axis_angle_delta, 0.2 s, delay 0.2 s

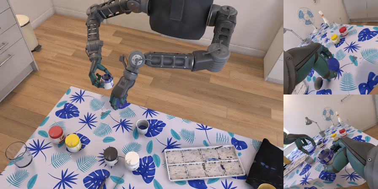R 498 -246 106, 28 86 -42, 95 -31 0, 52, tips 15 12 124, 25 78 125, 6 80 125, -10 43 56. L 619 -114 129, 1 1 -100, -96 28 -1, 49, tips 15 -13 124, 25 -76 125, 7 -78 125, -10 -43 56. Base. Camera 1212 184 919, -64 -21 -74, -34 94 2

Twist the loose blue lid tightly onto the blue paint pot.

right position: 0.0 7.3 0.0; rotation: 0.64 -0.59 -0.49 0.1; gripper: 3.7; thumb: 0.4 4.9 -1.7; index: -0.3 -2.6 -0.7; middle: -0.1 -2.6 -0.8; ring: 0.0 0.0 0.0
left position: -3.4 3.3 2.0; rotation: 0.00 0.01 1.00 28.7; gripper: 3.5; thumb: 0.5 -4.5 -1.5; index: -0.3 2.5 -0.7; middle: -0.1 2.4 -0.8; ring: 0.0 0.1 0.1
